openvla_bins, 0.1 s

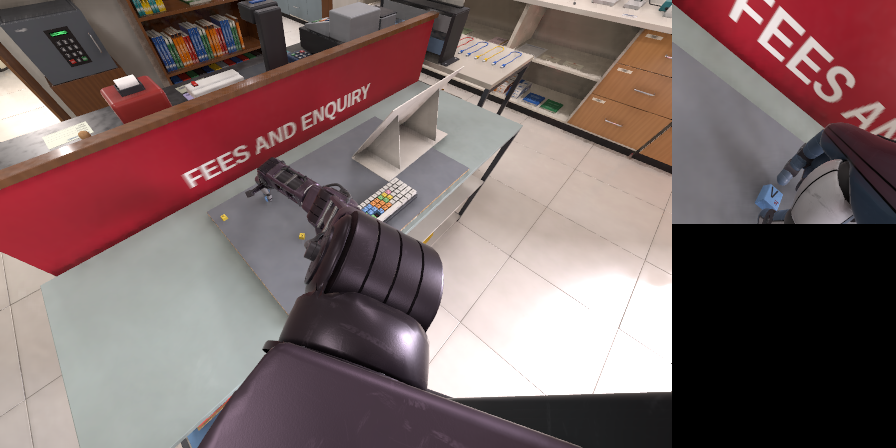R -241 -98 864, 0 58 81, -57 -67 48, 14, tips 13 21 104, 13 58 105, 6 36 62, -8 34 55, -18 33 50. Base. Head -72 54. Camera 676, 0 -58 -81

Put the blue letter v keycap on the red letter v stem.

128 128 128 128 128 128 45 128 128 128 128 128 128 128 128 128 128 128 128 128 128 128 128 128 128 128 128
